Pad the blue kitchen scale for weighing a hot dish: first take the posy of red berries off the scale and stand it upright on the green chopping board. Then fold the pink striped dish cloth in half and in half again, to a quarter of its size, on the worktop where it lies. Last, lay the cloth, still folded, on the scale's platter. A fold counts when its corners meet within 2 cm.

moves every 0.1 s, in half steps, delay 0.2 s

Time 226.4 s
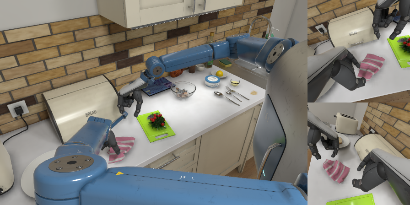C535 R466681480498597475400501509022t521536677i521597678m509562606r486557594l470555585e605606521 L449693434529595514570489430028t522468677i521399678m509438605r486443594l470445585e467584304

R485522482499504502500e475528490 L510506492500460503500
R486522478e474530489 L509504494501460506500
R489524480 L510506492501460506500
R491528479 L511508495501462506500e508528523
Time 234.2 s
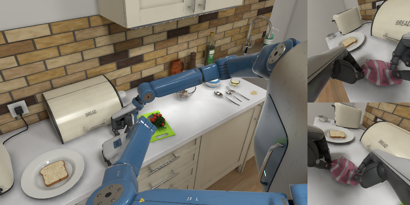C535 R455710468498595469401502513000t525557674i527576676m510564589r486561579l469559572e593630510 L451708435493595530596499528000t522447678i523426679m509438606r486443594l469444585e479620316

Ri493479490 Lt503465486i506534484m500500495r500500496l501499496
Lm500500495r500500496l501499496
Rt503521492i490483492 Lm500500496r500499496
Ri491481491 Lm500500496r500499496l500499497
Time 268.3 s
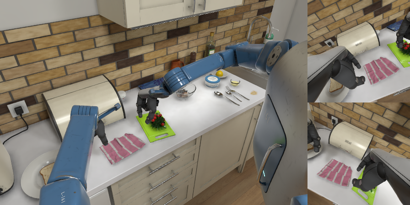C535 R486671462481597485440500580019t522538677i523595678m508562606r486557594l469556584e606615518 L440671428520597514560500420019t521462677i523405678m508439605r486443594l470444584e467599286

R458564507490496486500 L506572523513500509500
R450572509489496485500m499500500e459548478 L504580529515500510500e519566518
R447576509489494485500 L507588532516500511500e524574522
R450574509489494485500 L507586532518498513500e529580521
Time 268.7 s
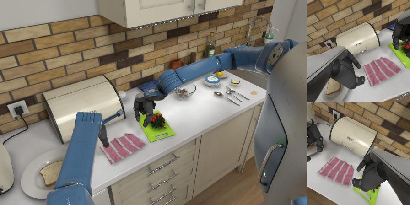C535 R482679463487597481439507579019t522538677i523595678m508562606r486557594l469556584e603620516 L440679431516597519559506420019t521462677i523405678m508439605r486443594l470444584e468605287

R458568507489496488500 L507580525516498511500
R468556507492498490500m499500500 L506568519515498510500
R481546506i501500500 L505556511
R490536508500500500500 L505548503
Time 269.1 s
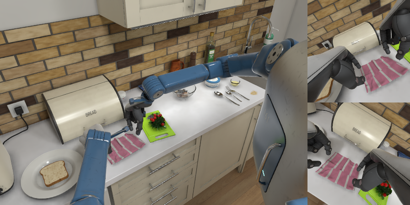C535 R472695464500596472437522575019t522538677i523595678m507562606r486557594l469556584e594629511 L440696439509595528559518421019t521462677i523405678m508439605r486443594l470444584e473619290

R497532508 L503532500
R500530510i501500500 L504522498m499500500
R502520511
R501508516i500501500 L502502497
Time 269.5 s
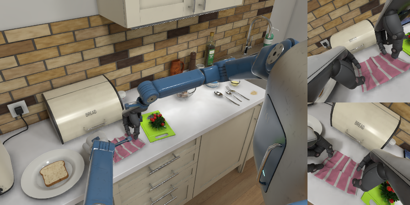C535 R469704466503595470437525574019t522538677i524595678m507562606r486557594l469556584e592633509 L440706440507595532558522422019t521462677i523405678m508439605r486443594l470444584e477627292

R499500519i499500500
R498498516i498500500 L502502497t500502501i499500500
R500498517i498500500m501500500
R500498517i499500500 Lt499502500i498500499m501500500
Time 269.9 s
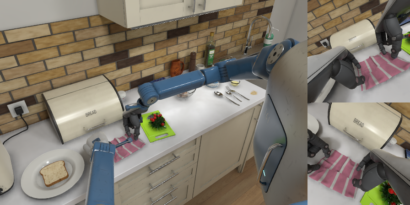C535 R469707469503595470437525574019t522538677i525595678m507562606r486557594l469556584e593633509 L440707440507595532558522422018t522461676i523405678m507439605r486443594l470444584e478628292

R500500514i499500500 Lt499503500
R499502509i499500500 Li499500500
R501504506
R502504504i498500500m501500500
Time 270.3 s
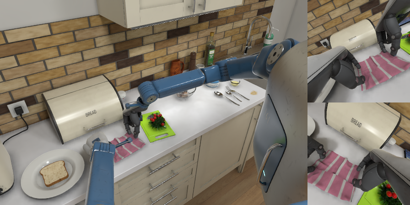C535 R469707473503595470437525574019t522538677i523595678m508562606r486557594l469556584e593632509 L440707440507595532559522422018t522461676i522405678m508439605r486443594l470444584e478628292

Lt498503501
R503502500 Lt498504501
R501502498i498502500
hold
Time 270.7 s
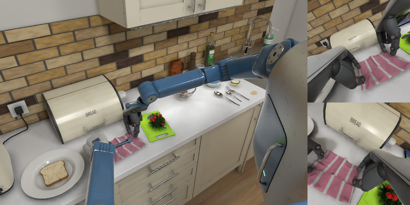C535 R469708474502596471437524574018t522538677i522593678m509561606r486557594l469556584e594632509 L440707440507595532559522422018t522461677i522405678m508439605r486443594l470444584e478628292

Ri499503501
R502494497i499504501
R503480495 Lt498505501
R505472493502500504500i499504501
R508474489510502510500i500501500
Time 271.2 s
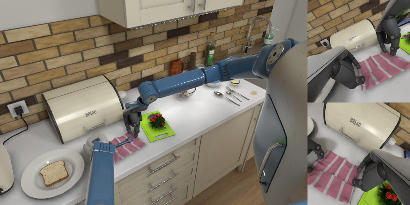C535 R469708474502596471437524574019t522538677i521595678m509561606r486557594l469556584e594632509 L440707441507595532559522422018t522461677i522405678m508439605r486443594l470444584e478628292

R513486482517504517500i500499500
R517492475523504523500
R520496472525504527500e525516493 Lt498505500
R519496469526504528500e522522489
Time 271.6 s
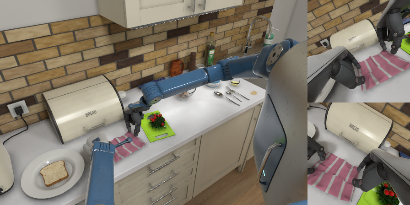C535 R469704473494597478437513577019t522538677i521596679m509562606r486557594l469556584e596631510 L440707441507595532559522422019t521462677i522405678m508439605r486443594l470444584e478628292

R518500471526504528500e517530483
R516502474524504524500
R513510482519504518500
R508520486510502510500
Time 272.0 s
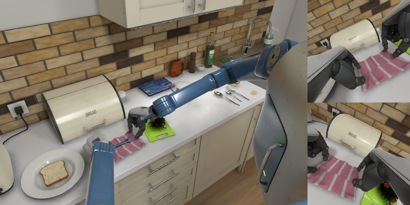C535 R472703469474597496440487579019t522538677i521596679m509562606r486557594l469556584e602634509 L440707440507594532559522422020t521463676i522405678m508439605r486443594l470444584e478628292

R504526491504500505500i501499500m499500500
R503524495
R502514497 Lt499503501
hold
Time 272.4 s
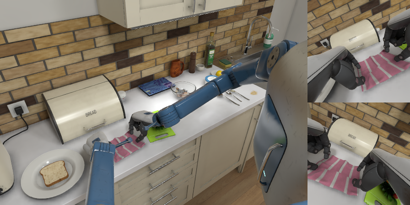C535 R472707467468595503442478578019t522538677i522595679m508562606r486557594l469556584e604639505 L440707441507594532559522422020t521463676i522405678m508439605r486443594l470444584e478628292

R501504498t499498500i499500499m501500500
hold
hold
R497502505t499497501 L498504506
R492502511 L494502513
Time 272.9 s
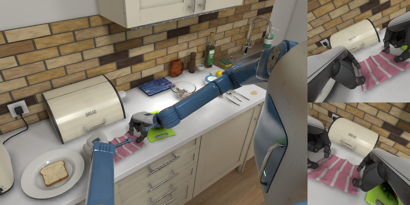C535 R473708467468595502441478578017t522540676i522595678m509562606r486557594l469556584e604640505 L440707440507595532559522422019t521462677i522405678m508439605r486443594l470444584e478628292

R490504515t499497501 L490502518
R491504516t498497501 L489504516
R491504516 L487504515
R491504516 L487504515t499501501
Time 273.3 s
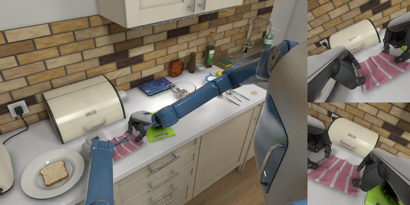C535 R471707469468595502441478578019t522538677i522595678m509562606r486557594l469556584e604640505 L438707443507595532558522422021t521464677i522405678m508439605r486443594l470444584e477627295

R491506516 L489502516t498500500e500488532
R491506516t498499500 L490502515
L493502510t498500500
Rt497500499 Lt499500500
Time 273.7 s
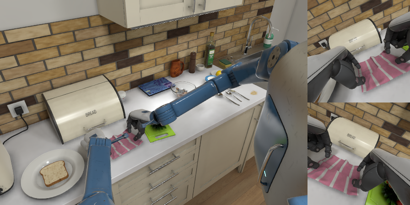C535 R469707472468595502441479578020t522536677i522595678m509562606r486557594l469556584e603639506 L436707447507595532558522422021t521464677i522405678m508439605r486443594l470444584e477625300

Rt497500500
Lt499500500
L502502497
R502504501498500496500 L501504498497500498500
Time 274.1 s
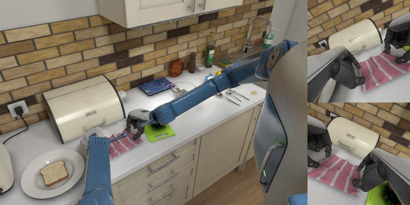C535 R468708473468595502441478578019t522538676i522595678m509562606r486557594l469556584e603639506 L435707448507595532559522422020t521463677i522405678m508439605r486443594l470444584e477624302

R499506504488500489500 L499506502487500491500
R494508508482500485500 L497508505479500485500t500501500
R494508508477500484500t497497500 L495508507474500484500
R498508506479500485500t498497500 L498508503478502487500e512490562
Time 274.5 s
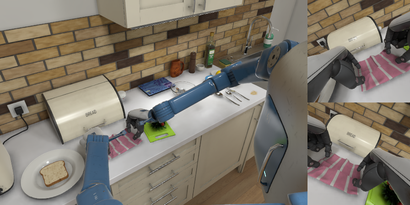C535 R468708473472596497441485579017t521539677i522595678m509562606r486557594l469556584e602638506 L435707448511596527559515421018t521461677i522405678m508439605r486443594l470444584e476622305

R499508504482500487500 L502506501484502489500e517506549
R502508501490500490500 L504506498489500492500t499502500
R504506498495500494500t499499500 L504506498
R505508496t501506499i500496499m500500498r500500498l501500499 L503508495496500499500
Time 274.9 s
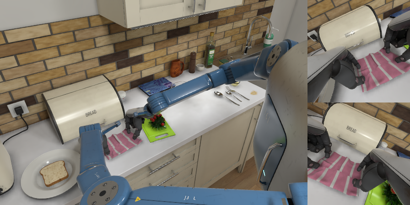C535 R467709474482597483440503580019t521538676i522594677m509562606r486557594l469556584e600635508 L434709449521597513560498420018t521462676i522405678m508439605r486443594l470444584e477617315

Rt502512498i501490498m500499495r500500496l501501496 Lt500499500i499500500
Rt503517496i502485496r500500496
Rt502511497i501489498m500500495r500500496l501501496
Rt500503500i500498500m500500495r500500496l501501497
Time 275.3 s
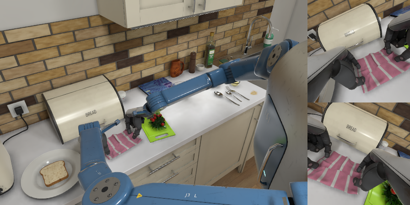C535 R468710474483597482440504580007t521546675i523588676m509561602r486557591l470556582e599634508 L434709449522597512560496420020t521463676i522405678m508439605r486443594l470444584e478617318

Rt499496502i499504502m500500495r500500496l500501497 L505508493i499499500
Rt499494502i499506502l500500498 Lt500502500i499497500
R503502495t499488503i498512503m499500500r499500500l501500500 L506506492t500505500i498493500e510518510
R505502493t499476503i498525503m499501505r500500503l500499502 L507506490t500509500i498488500e511524505
